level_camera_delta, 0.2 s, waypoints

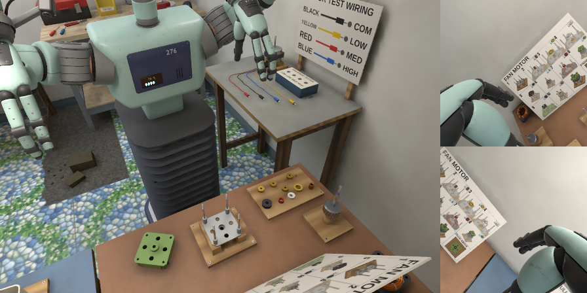R -254 211 293, 0 100 0, 47 0 -88, 81, tips 13 -10 103, 18 89 104, 3 89 105. L 48 227 492, 0 100 0, -47 0 88, 81, tips 13 10 103, 18 -89 104, 3 -90 105. Base. Camera 664, -3 66 75, 100 5 0

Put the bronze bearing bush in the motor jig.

R498498502500500500500 L499499503500500500500 B535493483
